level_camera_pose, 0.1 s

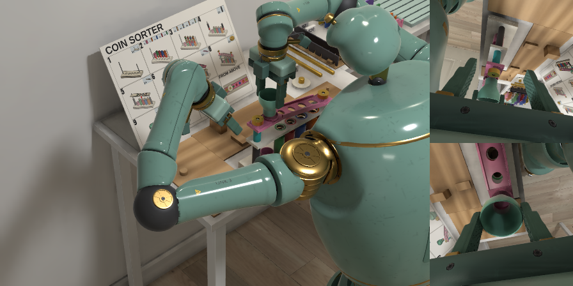R 127 1019 1382, 0 100 0, 65 0 -76, 55. L 18 1022 1291, 41 83 37, -66 0 75, 70. Base. Camera 1241, 0 64 76, 100 0 0
R532755595500600500565500424055 L505755573541583537434500575070 B500500500

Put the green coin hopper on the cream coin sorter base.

R532755595500600500565500424049
